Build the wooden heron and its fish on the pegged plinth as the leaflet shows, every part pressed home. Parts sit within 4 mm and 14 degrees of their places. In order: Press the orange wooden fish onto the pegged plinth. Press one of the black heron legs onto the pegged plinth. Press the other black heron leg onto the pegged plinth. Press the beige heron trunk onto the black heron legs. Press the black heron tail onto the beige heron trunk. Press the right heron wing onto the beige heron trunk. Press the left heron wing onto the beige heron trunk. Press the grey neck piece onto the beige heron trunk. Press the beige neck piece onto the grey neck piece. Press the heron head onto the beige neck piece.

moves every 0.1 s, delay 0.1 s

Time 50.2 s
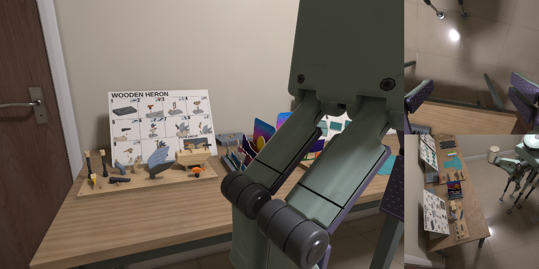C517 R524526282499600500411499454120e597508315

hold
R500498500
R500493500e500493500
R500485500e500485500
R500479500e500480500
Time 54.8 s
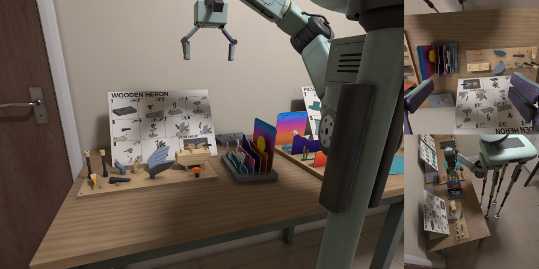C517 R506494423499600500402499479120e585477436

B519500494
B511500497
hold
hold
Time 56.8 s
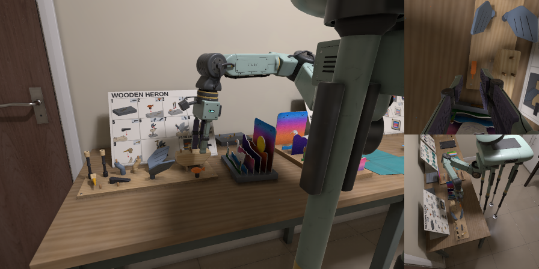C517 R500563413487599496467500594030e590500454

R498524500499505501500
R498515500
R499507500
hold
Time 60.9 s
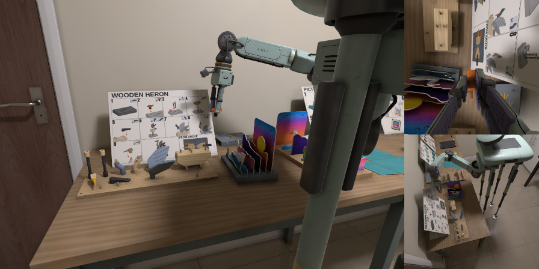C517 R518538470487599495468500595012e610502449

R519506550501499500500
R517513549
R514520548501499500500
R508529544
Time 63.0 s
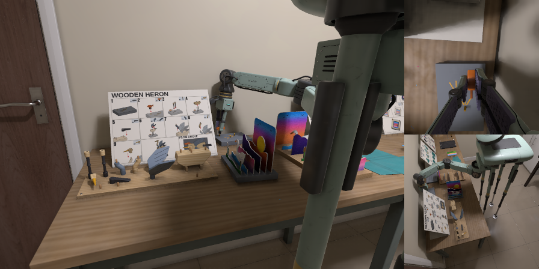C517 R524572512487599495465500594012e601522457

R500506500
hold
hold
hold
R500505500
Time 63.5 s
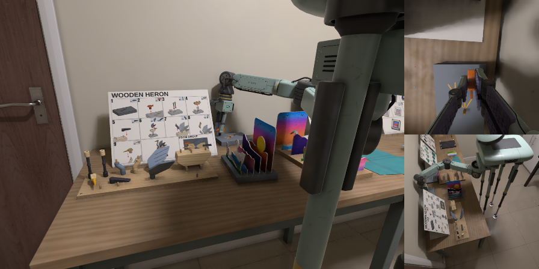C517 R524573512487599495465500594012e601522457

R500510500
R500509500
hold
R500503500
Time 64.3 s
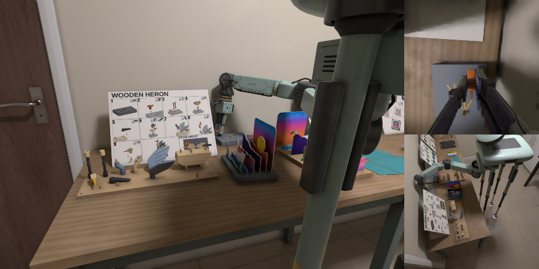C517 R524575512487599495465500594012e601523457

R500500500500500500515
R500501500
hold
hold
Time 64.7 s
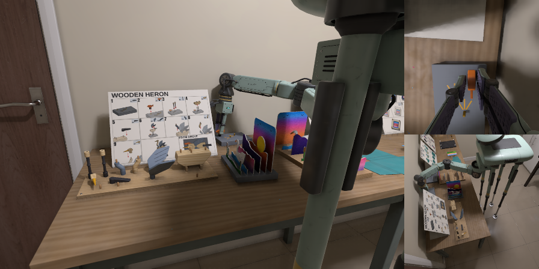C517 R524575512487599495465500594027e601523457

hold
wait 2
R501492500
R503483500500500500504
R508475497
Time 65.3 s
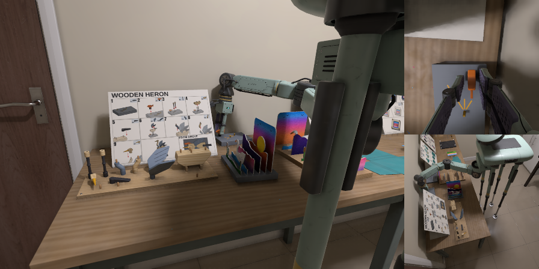C517 R524573512487599495465500594027e601521457

R514471491
R517466482
R516466472500500499500
R509466464
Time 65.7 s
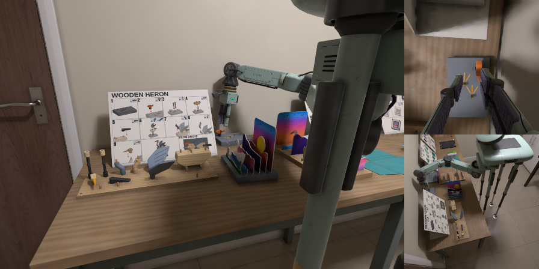C517 R530559506487599495466500594031e609514453

R500470460500501499500
R490474458500501498500
R482477457
R475481457499500498500
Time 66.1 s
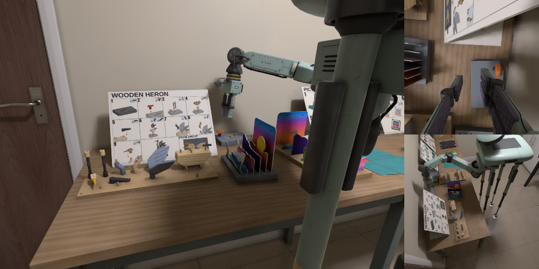C517 R528547488489599497467499594031e613506450

R471485458500501498500
R466488460500501498500
R463490463
R461491465500501499500
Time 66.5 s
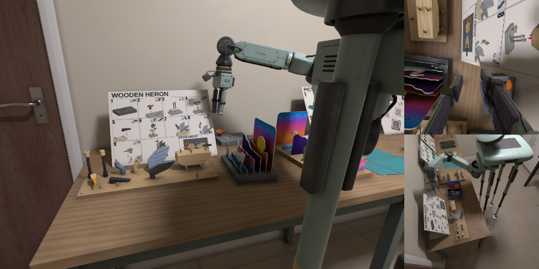C517 R514540471492600497468500595031e603500451

R461492465500501498500
R461493467
R459494468500500499500
R459497470500501499500
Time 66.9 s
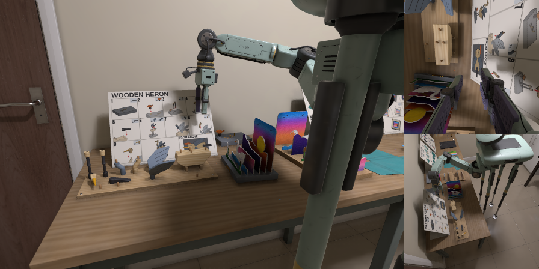C517 R497537457494600498469500595031e586494452

R459498472501501499500
R458498472501501499500
R457499471
R457501472501501499500
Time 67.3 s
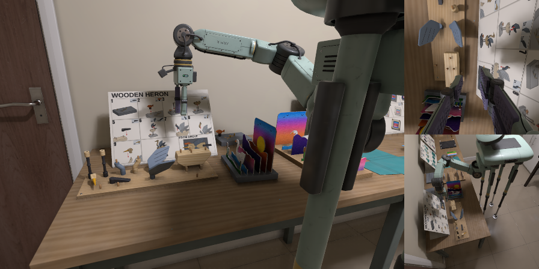C517 R478536444497600499470500595031e566491449

R456503472
R454505472501500499500
R454506473
R454507473500501500500
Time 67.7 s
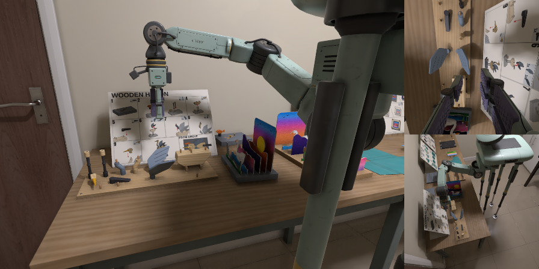C517 R458537433500600500471500596031e544492443

R455509475500501500500
R456511477
R456513476
R458517477
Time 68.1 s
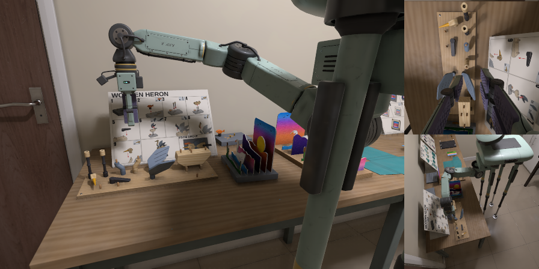C517 R438541422501600499472501596031e524496432

R460522478
R469526484
R479527490
R489523496
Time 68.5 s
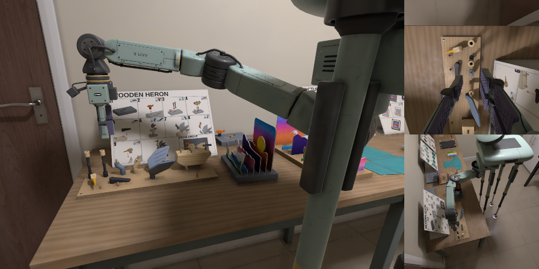C517 R422551414501600499472501596031e511504421

R497516500
R500508500
hold
hold
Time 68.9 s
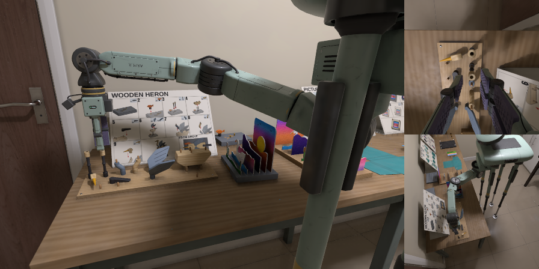C517 R421557414500600500471500596031e510506422

hold
R500504501
R499509501
R499514501500500499500
R500515501
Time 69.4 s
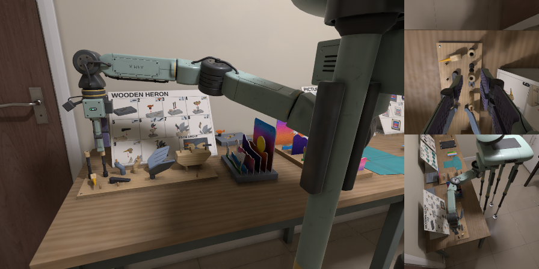C517 R421559414500600500472500596031e510507422

R500513501
R500508500
R500504500
R500502500
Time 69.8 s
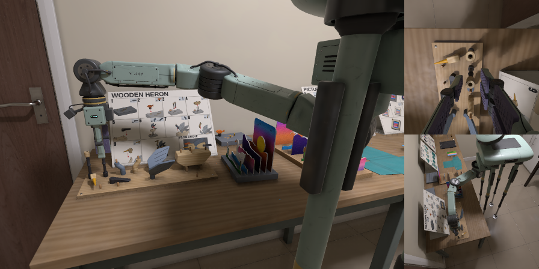C517 R420564414501600500471501596031e510509423

R500501500500500500476
R500500500
hold
hold
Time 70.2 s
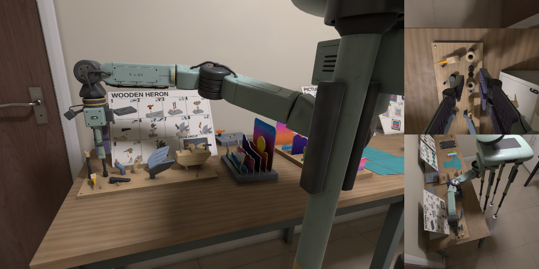C517 R420564414501600500471500596019e510509423

hold
hold
hold
hold
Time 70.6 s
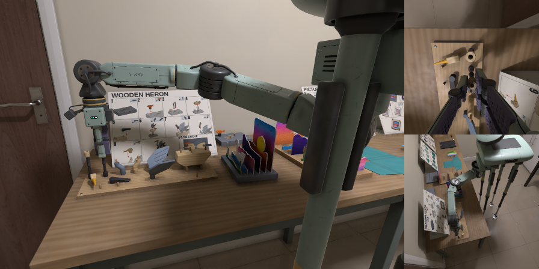C517 R420564414501600500471500596012e510509423

hold
hold
R500492500
R500482500
R502471500
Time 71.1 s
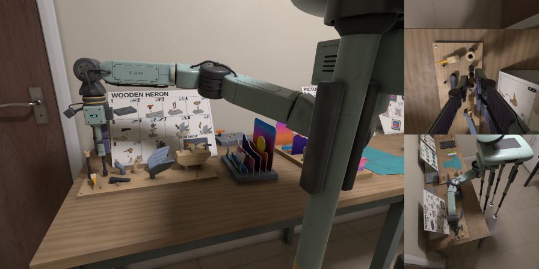C517 R420561414500600500471501596012e510508422

R506463502
R516463507
R526467513
R535472518500500500500
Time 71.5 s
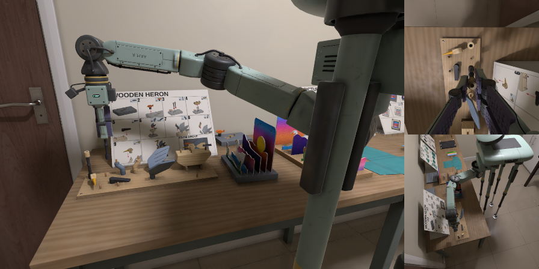C517 R427545417500600500471500596012e516500425

R542478521
R545484522500499499500
R546488524
R548491526499499499500
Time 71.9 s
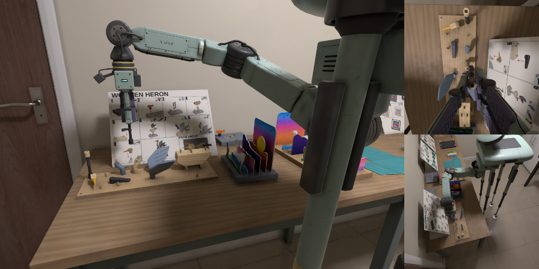C517 R446537426500600501471499596012e535493438

R550493527
R549496527
R548499526
R547502527500499499500
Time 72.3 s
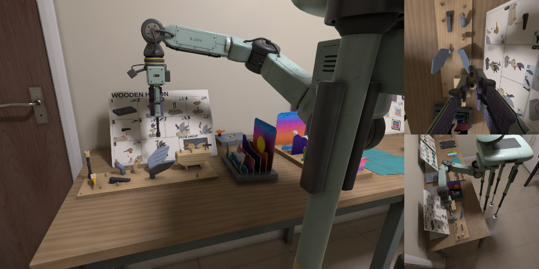C517 R468535437499600500470500595012e556490447

R545504529
R545505530499499499500
R544505530
R544505532500499499500
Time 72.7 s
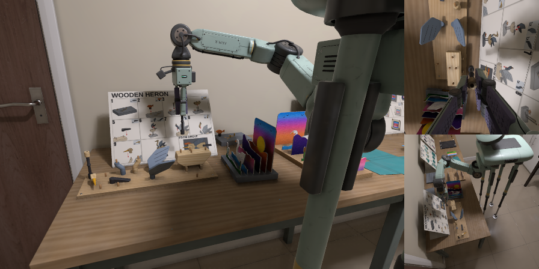C517 R488537449500600500469500595012e577492451

R542503533
R540505534500499500500
R539507536
R539508538
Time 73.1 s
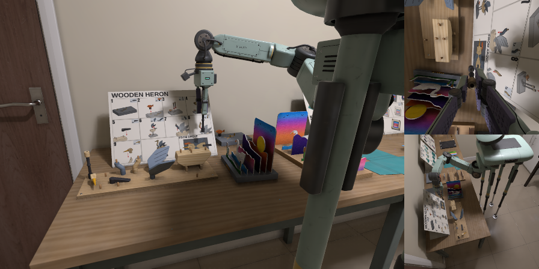C517 R506539463499600500467500594012e594496451

R538508540500499499500
R536509541
R533510542
R530510543
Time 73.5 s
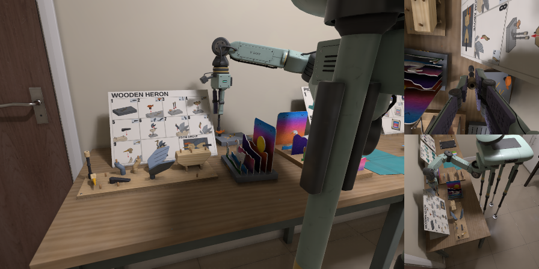C517 R523543481500600500466500594012e606501451

R527510544500499500500
R522513545
R517515543
R512516536
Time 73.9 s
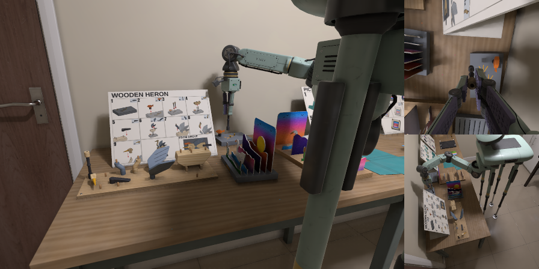C517 R533549499500600498465501594012e608506452

R507516528
R503515516
R501512506
R500507501
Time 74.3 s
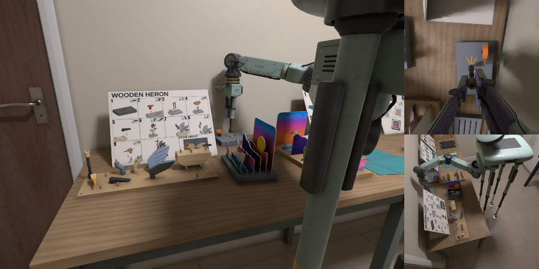C517 R536555507500600499465501594012e606509453

hold
hold
hold
R501502499502500500500
R502504498503500501500
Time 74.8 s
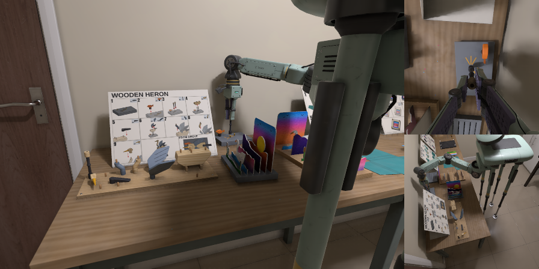C517 R536556507500600500466500594012e607510453

R502506498
R500508499
R500510500
R500510500
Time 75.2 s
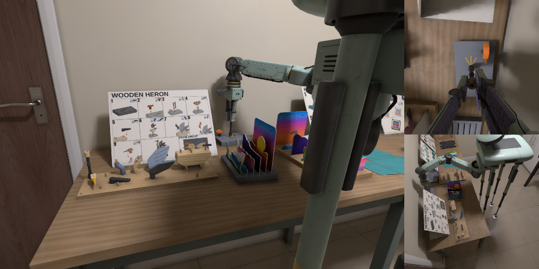C517 R537559507499600502465498594012e609511452

R500507500
R500506500
R500503500
R500500500
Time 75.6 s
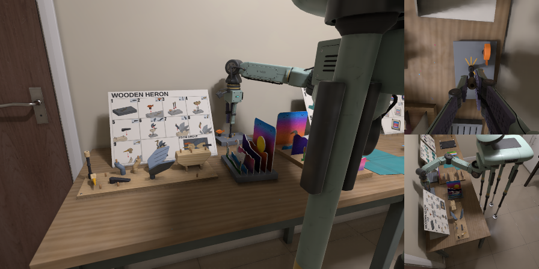C517 R536560507499600503465497594012e609512453

R500499500
hold
hold
R500500500500500500516
hold
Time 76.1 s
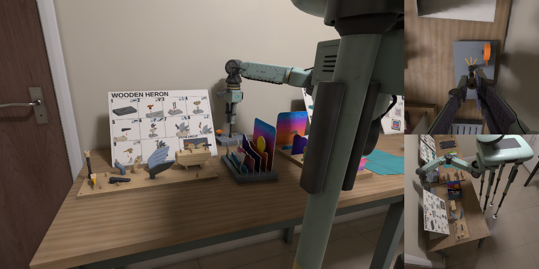C517 R536560507499600502466497594012e609512453

hold
hold
hold
hold
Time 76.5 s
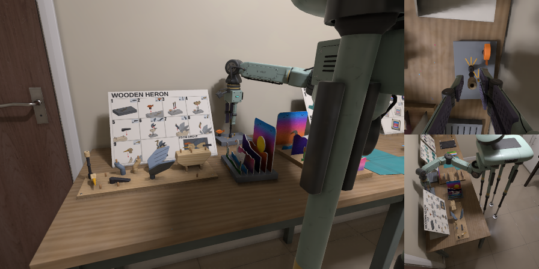C517 R536560507499600502465497594029e609512453

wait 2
R501493499
R501484498
R500479493
R496479486
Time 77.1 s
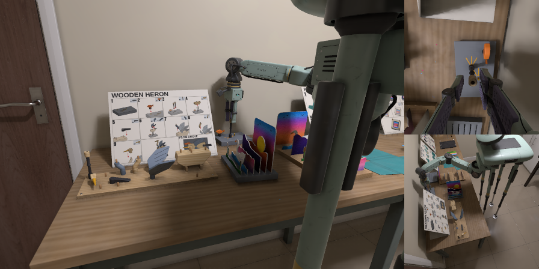C517 R537556506499600503466497594028e610509452

R489482475
R482486464
R478492457
R474495455
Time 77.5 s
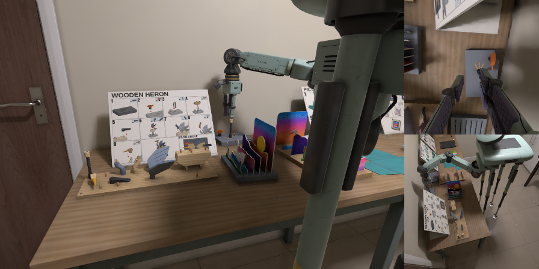C517 R531549494499600503466497594028e610504450

R471497455
R470497458499501500500
R467497458
R466497459499501500500
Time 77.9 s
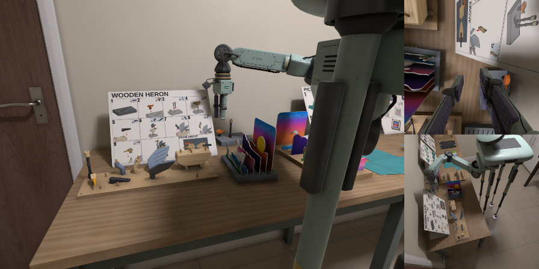C517 R517547475499600503466497594028e603501451

R466499462
R465499463
R464500462499501500500
R464501463
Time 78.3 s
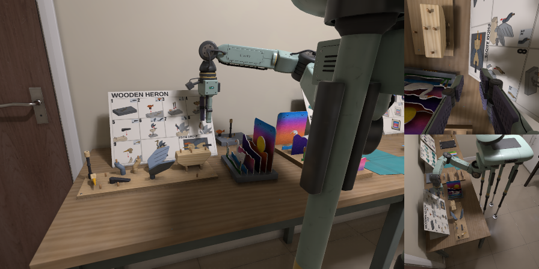C517 R502547458500600502467498594028e589498453

R462501465
R460501466499501500500
R460501468
R459501469
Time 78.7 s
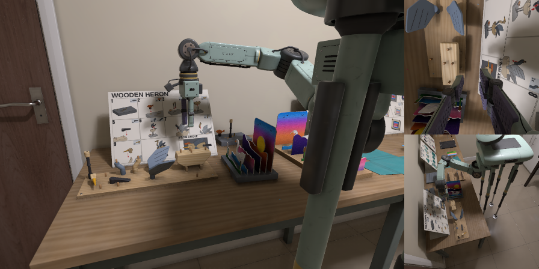C517 R484547444500600501469499595028e571495452

R459502471500501501500
R457502472
R456503473499501501500
R454503472
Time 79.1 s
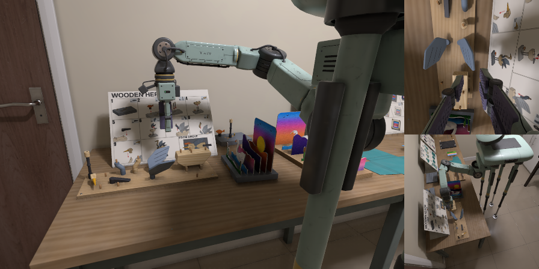C517 R465548431500600501470499595029e551496447

R455503475
R453502477
R452503479500501501500
R452505481
